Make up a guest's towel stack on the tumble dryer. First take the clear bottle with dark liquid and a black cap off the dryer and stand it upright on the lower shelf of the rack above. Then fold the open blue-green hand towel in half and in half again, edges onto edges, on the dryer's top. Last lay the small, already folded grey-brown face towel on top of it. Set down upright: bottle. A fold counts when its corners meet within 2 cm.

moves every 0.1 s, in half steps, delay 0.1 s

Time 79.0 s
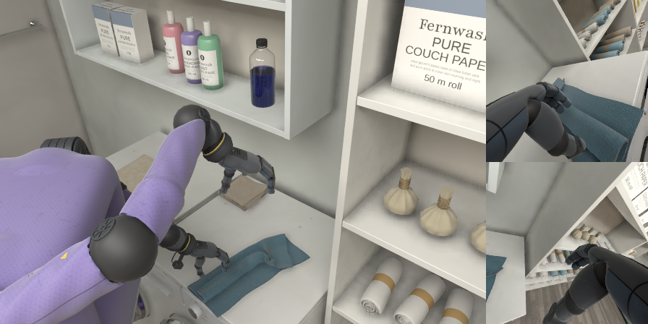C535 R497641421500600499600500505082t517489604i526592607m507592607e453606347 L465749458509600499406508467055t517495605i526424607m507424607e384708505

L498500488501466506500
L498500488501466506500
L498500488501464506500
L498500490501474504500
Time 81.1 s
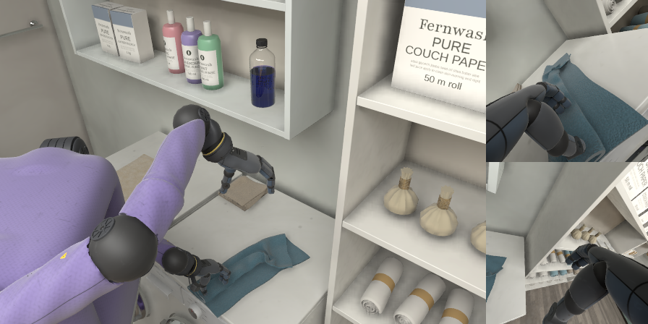C535 R497641421500600499600500505082t517489604i526592607m507592607e453606347 L465762455503600501423503436053t516495605i526426606m507426606e386716487

L503504504t500494500i500505500m500505500
L501502504i500505500m500505500
L501502504t500494500i500505500m500505500
L503504504i500505500m500505500
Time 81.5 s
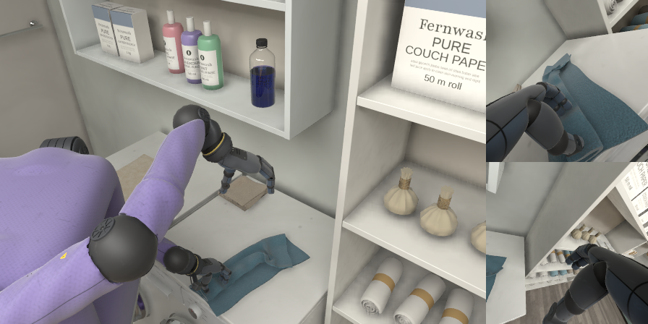C535 R497641421500600499600500505082t517489604i526592607m507592607e453606347 L466762455503600501423503436045t516491605i526431606m507431606e387716487

L501504504t501495500i500505500m500505500
L501502504t501495500i500505500m500505500
L501502504t501500500i500505500m500505500
L501504504i500505500m500505500
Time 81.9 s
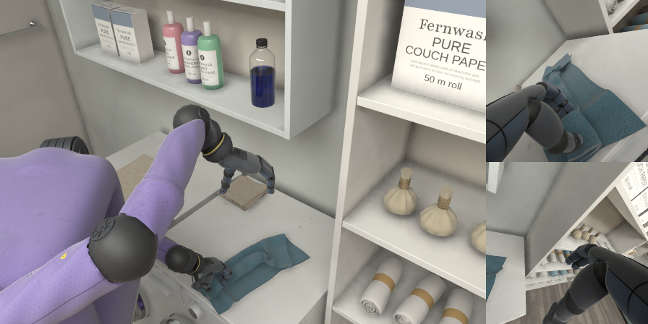C535 R497641421500600499600500505082t517489604i526592607m507592607e453606347 L467762456503600501423503436037t516488605i526436606m507436606e387716488

L500504502i500505500m500505500
L500502502i500505500m500505500
L500504502i500505500m500505500
L501504504i500505500m500505500
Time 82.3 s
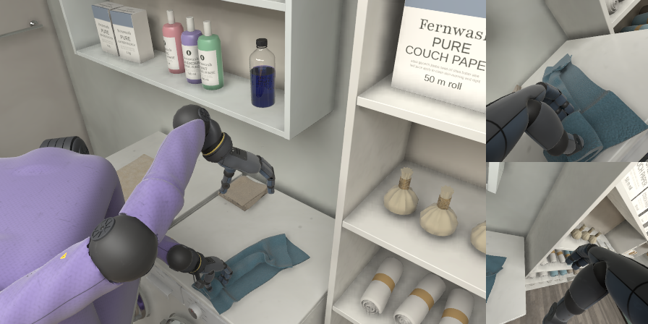C535 R497641421500600499600500505082t517489604i526592607m507592607e453606347 L468762457503600501423503436035t516491605i526441606m507441606e388716488

L501502504i500505500m500505500
L501504504i500505500m500505500
L501504504i500505500m500505500
L501504504i500505500m500505500
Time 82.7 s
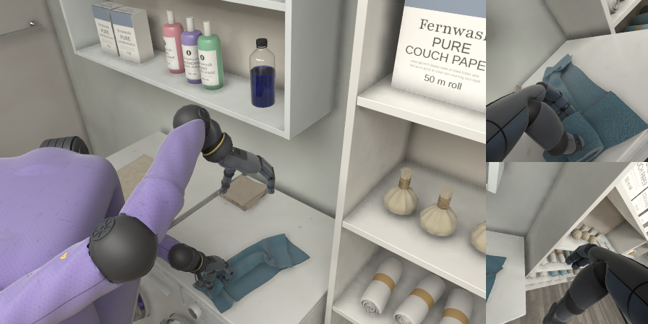C535 R497641421500600499600500505082t517489604i526592607m507592607e453606347 L469762458503600501423503436030t517492605i526446607m507446607e388716488

L501504504i500505500m500505500
L500504502i500505500m500505500
L500504502i500505500m500505500
L501504504i500506500m500506500
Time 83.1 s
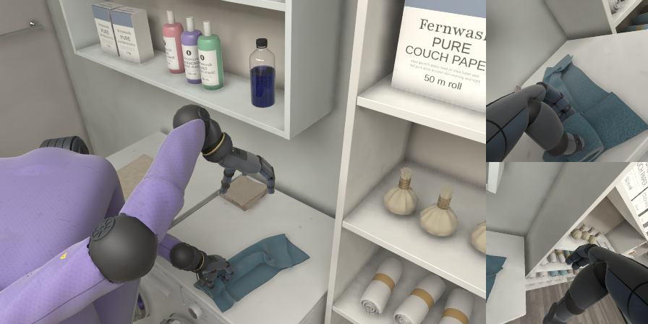C535 R497641421500600499600500505082t517489604i526592607m507592607e453606347 L470762459503600501423503436026t516493605i526451607m507451607e389715488

L501504504i500506500m500506500
Li500506500m500506500
Lt500488500i500504498m500503499
Lt501474497i500512493m500507496
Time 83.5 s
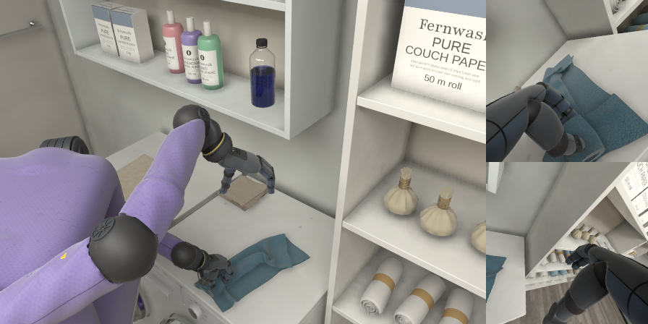C535 R497641421500600499600500505082t517489604i526592607m507592607e453606347 L471762459503600501423503436022t517494605i526456607m507456607e389715489

Lt503462491i500519487m500511493
Lt504461488i500522485m500513493
Lt503463488m500513494
Lt503463487i500522486m500513494
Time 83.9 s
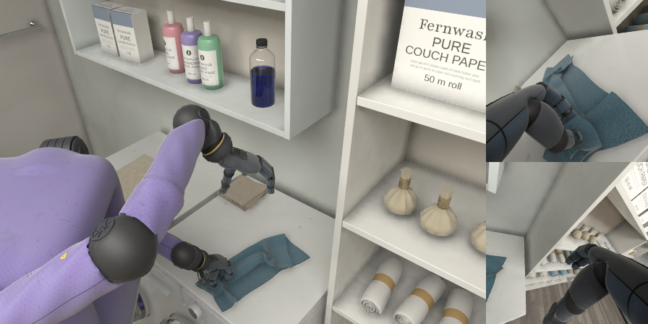C535 R497641421500600499600500505082t517489604i526592607m507592607e453606347 L471762459502600501423503436011t517485605i526459605m507459605e389715489

Lt503463487
L498504500t503462487
Lt503462486
Lt503461486
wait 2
L498490502
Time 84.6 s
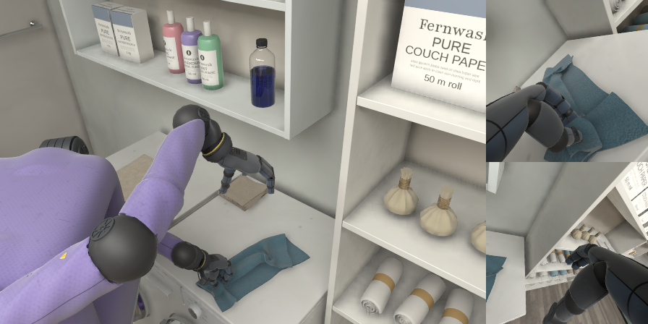C535 R496641421500600499600500505082t517489604i526592607m507592607e453606347 L471762459502600501423503436009t518484606i526460606m507460606e389715489

L501474504
L503466504
L502462502
L502460502
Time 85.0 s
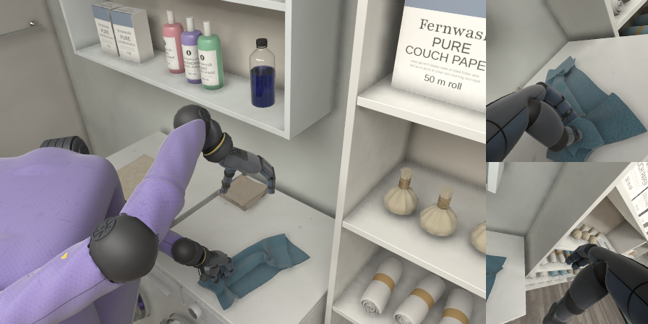C535 R497641421500600499600500505082t517489604i526592607m507592607e453606347 L471758460502600501423502436008t518483606i526459607m507459607e390715489

L503462504
L503462504
L502466502e515494508
L500478500502500500500
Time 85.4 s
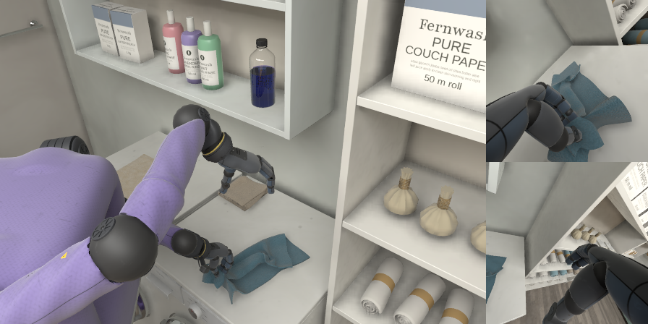C535 R497641421500600499600500505082t517489604i526592607m507592607e453606347 L472750461502600501423503436008t518483606i526459607m507459607e391714490

hold
hold
hold
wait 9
L502490500500502500500
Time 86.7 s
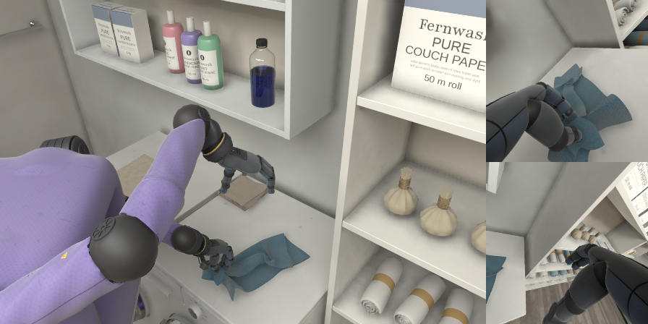C535 R497641421500600499600500505082t517489604i526592607m507592607e453606346 L473748461502600502423503436008t518483606i526459607m507459607e393714491

L525460504502512498500
L550428508501522496500
L562414508503526493500
L562412510503528493500
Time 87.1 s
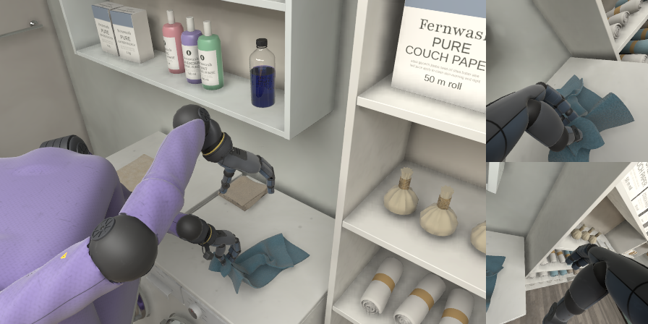C535 R497641421500600499600500505082t517489604i526592607m507592607e453606346 L480737462504600502417505445008t519483606i526459607m507459607e398712493

L560412511503528493500t501462485e559464525
L560412509503528493500
L560414509501528494500
L560414509501528494500t500463485
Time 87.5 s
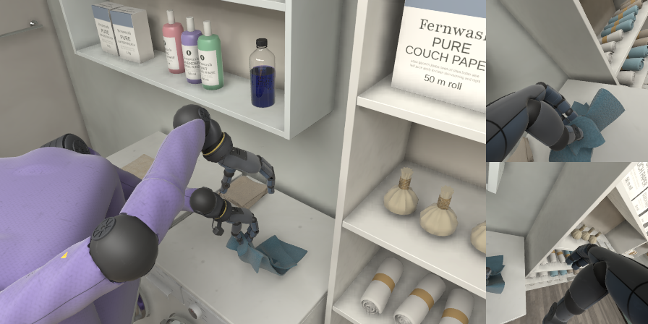C535 R497641421500600499600500505082t517489604i526592607m507592607e453606347 L495718465509600503407510464007t521482606i526459607m507459607e410704498

L558414509503530493500
L556414505501532496500
L551416502501534496500t499463485
L548416498501536496500
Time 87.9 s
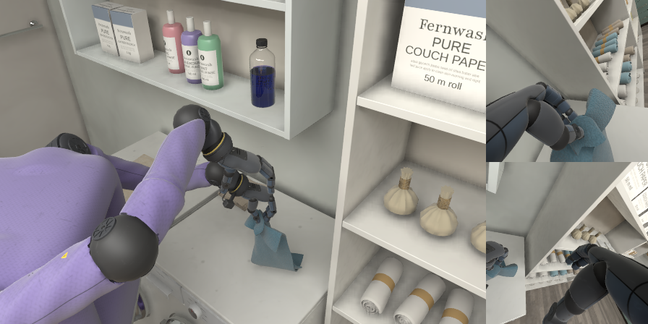C535 R497641421500600499600500505082t517489604i526592607m507592607e453606346 L508700467513599501402513487007t523482606i526459607m507459607e422695501

L544418497502536498500
L542422495500536498500
L540426494500536498500
L535428492500536498500
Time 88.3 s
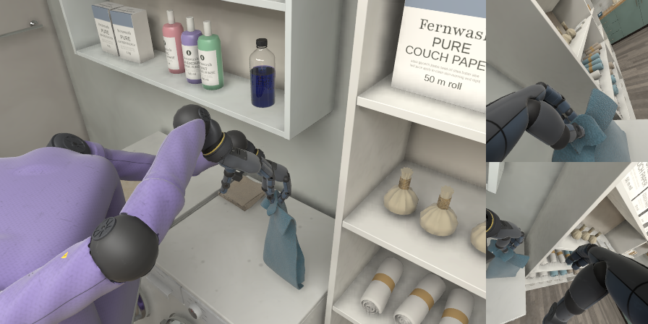C535 R497641421500600499600500505082t517489604i526592607m507592607e453606346 L519683466514599498402514515006t524481606i526459607m507459607e433684501

L535428492500538498500
L534432495500534498500
L519456495500520498500t496464485
hold
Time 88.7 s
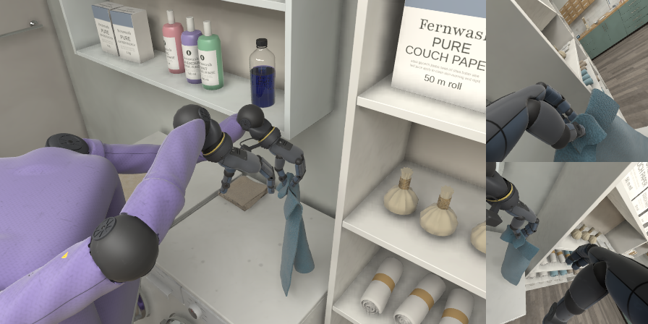C535 R497641421500600499600500505082t517489604i526592607m507592607e453606346 L527669465513599494409515539006t526481606i526459607m507459607e442671499

L496496499500502500500
L496498499
hold
hold
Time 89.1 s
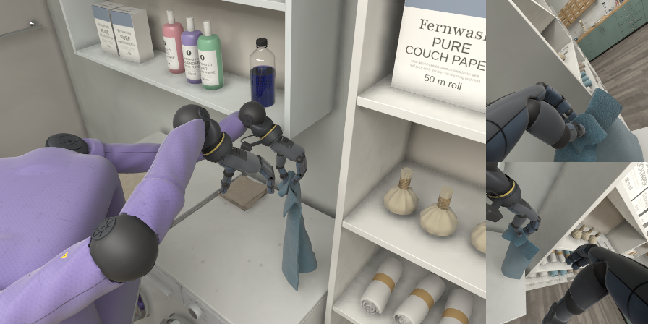C535 R497641421500600499600500505082t517489604i526592607m507592607e453606346 L527669465513599493410514540006t526481606i526459607m507459607e443670498

hold
hold
L496498499
hold
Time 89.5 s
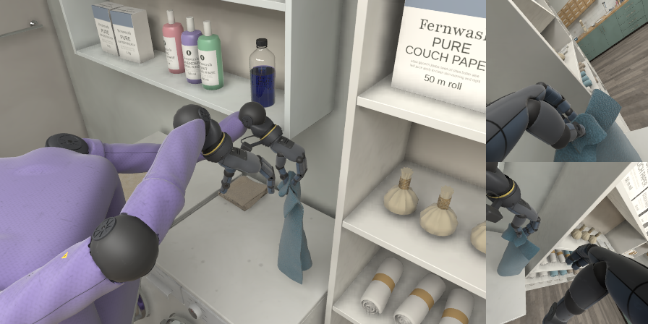C535 R497641421500600499600500505082t517489604i526592607m507592607e453606346 L527669465513599494410514540006t526481606i526459607m507459607e443670498

hold
hold
hold
hold
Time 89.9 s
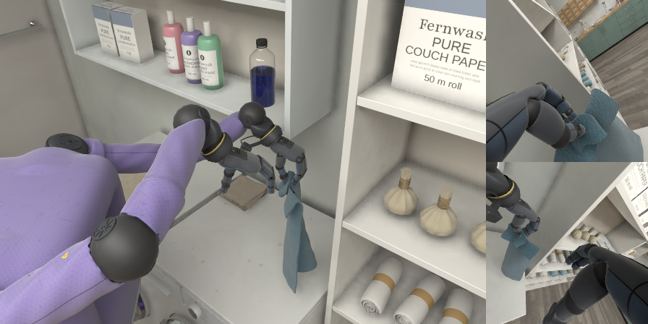C535 R497641421500600499600500505082t517489604i526592607m507592607e453606346 L527669465513599494410514540006t526481606i526459607m507459607e443670498

hold
hold
hold
hold
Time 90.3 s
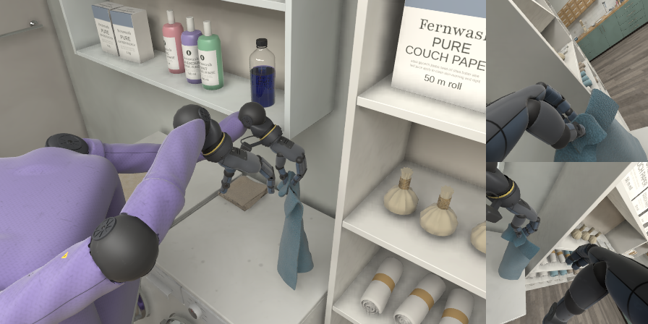C535 R497641421500600499600500505082t517489604i526592607m507592607e453606346 L527669465513599494410514540006t526481606i526459607m507459607e443670498

hold
hold
hold
hold
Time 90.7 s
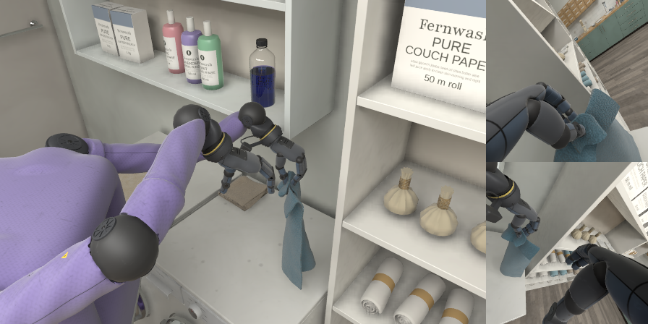C535 R497641421500600499600500505082t517489604i526592607m507592607e453606346 L527669465513599494410514540006t526481606i526459607m507459607e443670498

hold
hold
hold
hold
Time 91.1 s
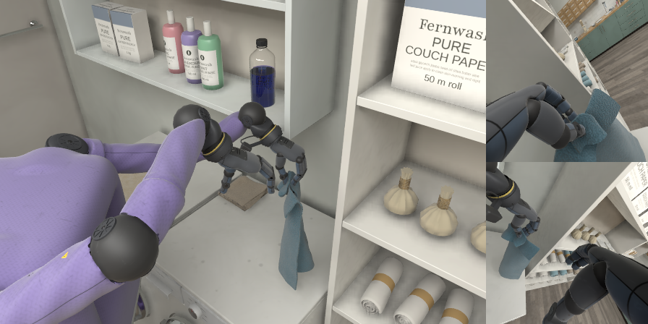C535 R497641421500600499600500505082t517489604i526592607m507592607e453606346 L527669465513599494410514540006t526481606i526459607m507459607e443670498

hold
hold
hold
hold
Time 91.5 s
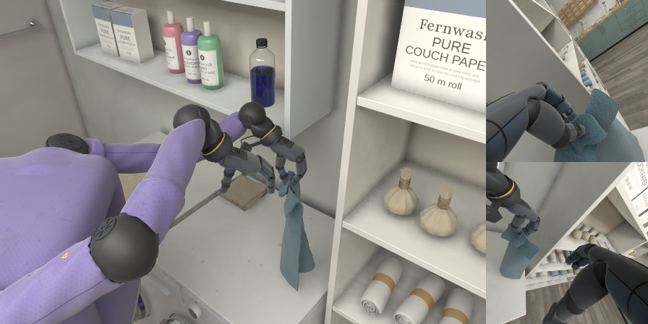C535 R497641421500600499600500505082t517489604i526592607m507592607e453606346 L527669465513599494410514540006t526481606i526459607m507459607e443670498

hold
hold
hold
hold
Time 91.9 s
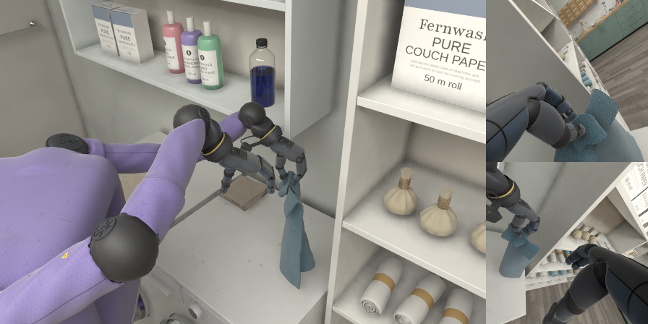C535 R497641421500600499600500505082t517489604i526592607m507592607e453606346 L527669465513599494410514540006t526481606i526459607m507459607e443670498

hold
hold
hold
hold
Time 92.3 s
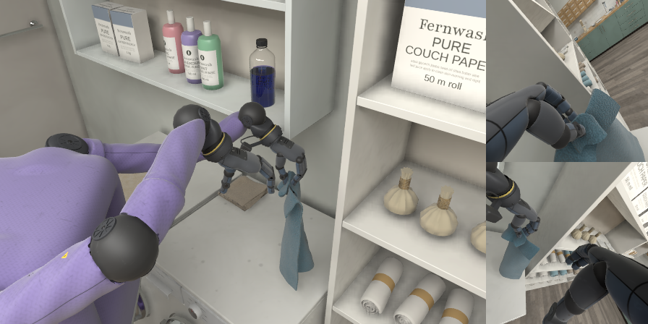C535 R497641421500600499600500505082t517489604i526592607m507592607e453606346 L527669465513599494410514540006t526481606i526459607m507459607e443670498

hold
hold
hold
hold
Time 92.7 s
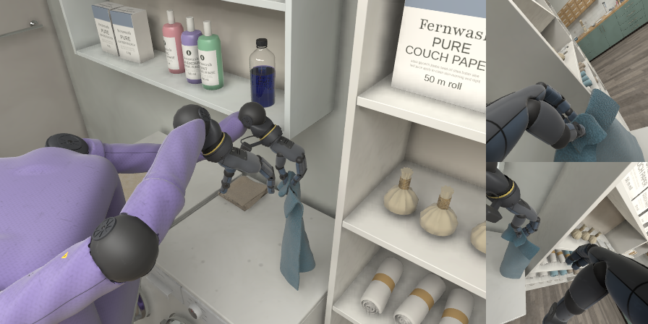C535 R497641421500600499600500505082t517489604i526592607m507592607e453606346 L527669465513599494410514540006t526481606i526459607m507459607e443670498

hold
hold
hold
L491498493504516501500
L484498488504530501500
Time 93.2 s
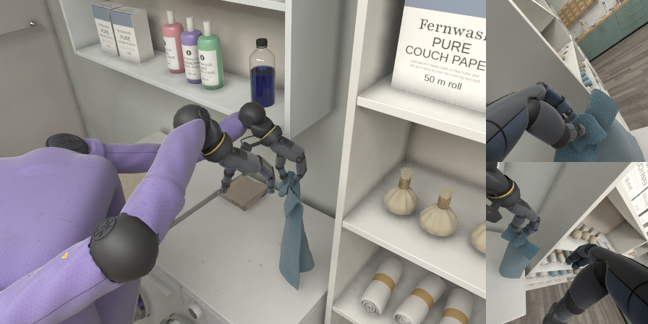C535 R497641421500600499600500505082t517489604i526592607m507592607e453606346 L526669465513599494410514542006t526481606i526459607m507459607e443670498

L482496487504534501500
L482496489505534503500
L482498489505536503500
L482498487505536503500
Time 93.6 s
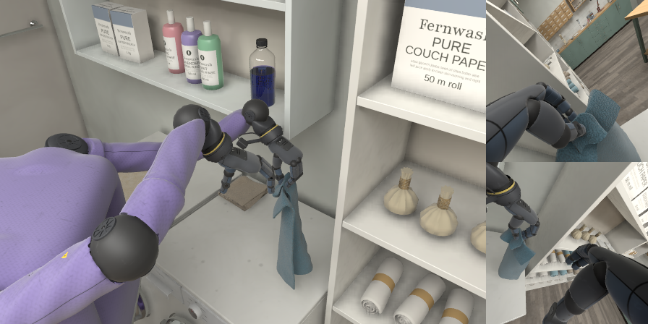C535 R497641421500600499600500505082t517489604i526592607m507592607e453606346 L523669463509599494424510564005t527480606i526459607m507459607e444668498

L482498487505534503500
L482498487505534503500
L482498489505534503500
L482498489505534503500
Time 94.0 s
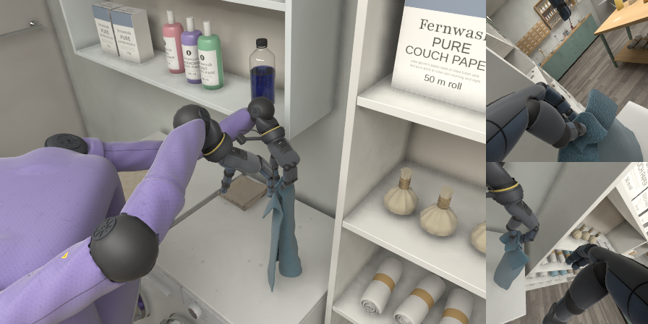C535 R497641421500600499600500505082t517489604i526592607m507592607e453606346 L519670461505600496443506582005t528480606i526460607m507460607e445666497

L480498489505534503500
L480500487505534503500
L482498487505534503500t493465486
L484496488505532503500
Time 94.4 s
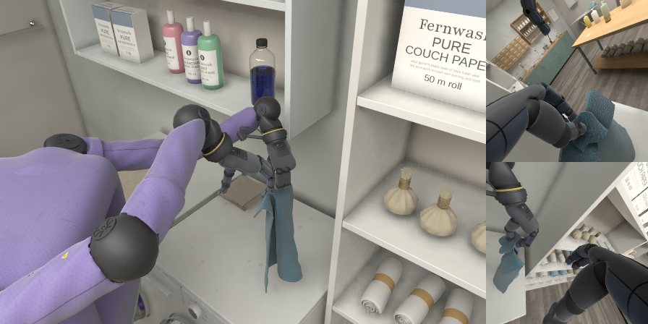C535 R497641421500600499600500505082t517489604i526592607m507592607e453606346 L516670459501600498466502594004t529480605i526460607m507460607e447663494

L489498492502520502500
hold
hold
hold
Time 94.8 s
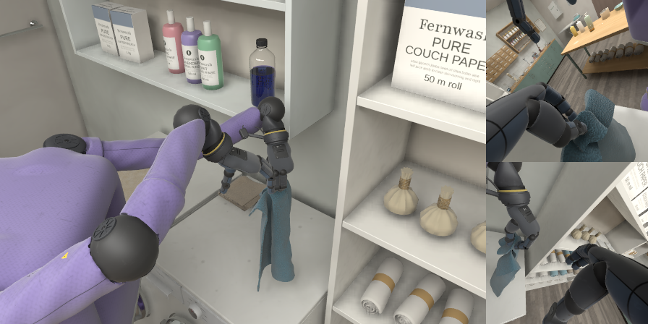C535 R497641421500600499600500505082t517489604i526592607m507592607e453606346 L514670458500600499478501597004t530480605i526460606m507460606e449661492

hold
hold
hold
hold
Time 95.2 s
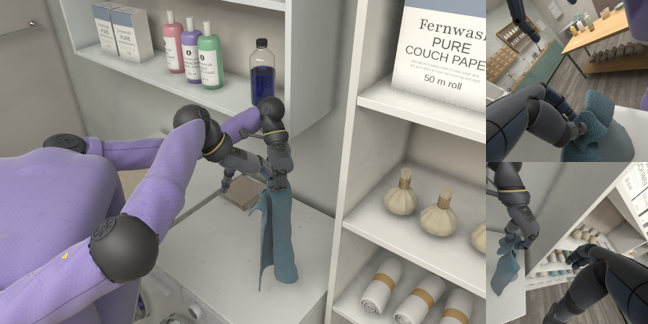C535 R497641421500600499600500505082t517489604i526592607m507592607e453606346 L514670458500600499477501597004t530480605i526460606m507460606e449661492

hold
hold
hold
hold
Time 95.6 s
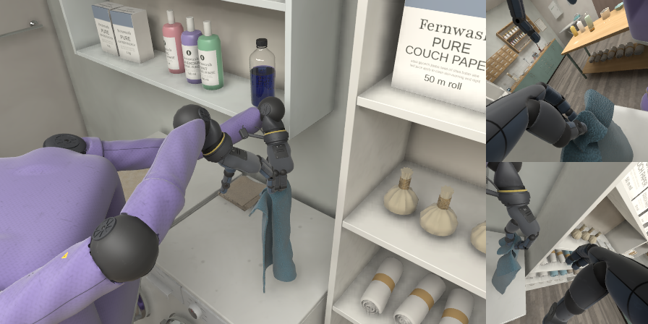C535 R497641421500600499600500505082t517489604i526592607m507592607e453606346 L514670458500600499477501597004t530480605i526460606m507460606e449661492

hold
hold
hold
hold
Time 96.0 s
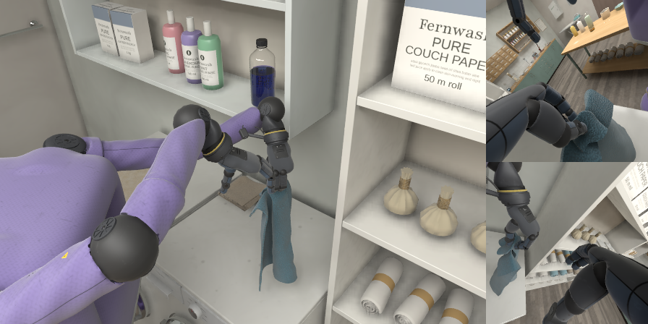C535 R497641421500600499600500505082t517489604i526592607m507592607e453606346 L514670458500600499477501597004t530480605i526460606m507460606e449661492

hold
hold
hold
hold
